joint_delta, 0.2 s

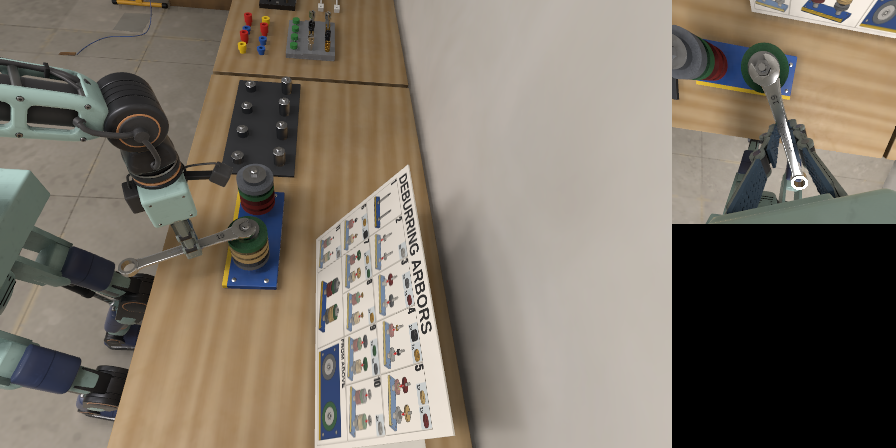R joints 58 31 74 114 -35 61 6, 447 2 167, 1 -1 -100, 43 -90 1, 19. Torso joints 330. Base. Camera 652 -341 758, 7 56 -83, 100 1 9

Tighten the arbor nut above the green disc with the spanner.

R499501499496506504505488 B500500500
